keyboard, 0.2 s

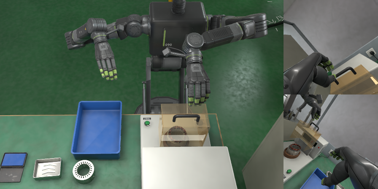R -123 878 831, 16 89 -44, 25 -46 -85, 81, tips 15 0 125, 21 95 126, 4 97 125, -12 95 122, -28 96 106. L 187 790 609, 1 82 -58, -2 58 82, 16, tips 15 -29 124, 21 -60 124, 4 -61 124, -13 -63 122, -28 -62 109. Camera 1178, 1 78 63, 100 -1 0

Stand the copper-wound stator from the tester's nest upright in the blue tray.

R> d15 f35 s11 k5 q2 l1 x5 thumb 0 7 0 index 0 -4 0 middle 0 -3 0 ring 0 -4 0 little 0 -3 1 L> d35 r12 w28 i3 z6 thumb 0 4 1 index 0 -4 1 middle 0 -4 1 ring 0 -3 -1 little 0 -5 0
